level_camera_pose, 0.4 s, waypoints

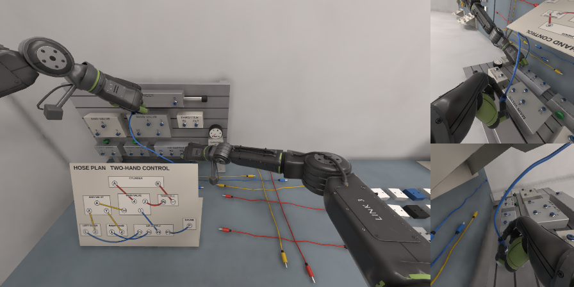R -114 471 503, -22 73 64, -97 -26 -4, 3, tips 17 34 106, 18 57 108, 7 45 64, -10 42 56, -22 42 51. L -266 208 454, -18 68 71, -97 -26 1, 4, tips 17 -32 106, 19 -56 108, 7 -45 63, -10 -43 56, -22 -42 51. Base. Head 0 37. Camera 1451, 0 61 79, 100 0 0
R471618376478573564403474496003t500500500i500500500m500500500r500500500l500500500 L434552363482568571403474501004t500500500i500500500m500500500r500500500l500500500 B500500500 E500500

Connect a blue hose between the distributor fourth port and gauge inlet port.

R471618377478573564403474496000t500503498i501496498r500501500 L434552363482568571403474501001t500498499i501506496r500501501
